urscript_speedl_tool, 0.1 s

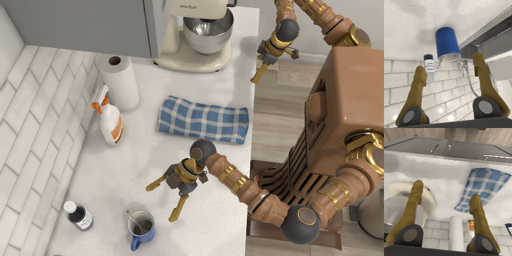R 248 958 824, -25 96 8, -32 0 -95, 100. L -83 973 327, -56 72 -42, 62 2 -79, 100. Camera 1118, 0 86 51, 100 0 0

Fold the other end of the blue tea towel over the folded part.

speedl(in_tool([0.000, 0.000, 0.000, 0.00, 0.00, 0.00]), a=5) # right
rq_move(1) # right
speedl(in_tool([0.054, 0.040, -0.105, 0.23, 0.27, 0.30]), a=5) # left
rq_move(0) # left
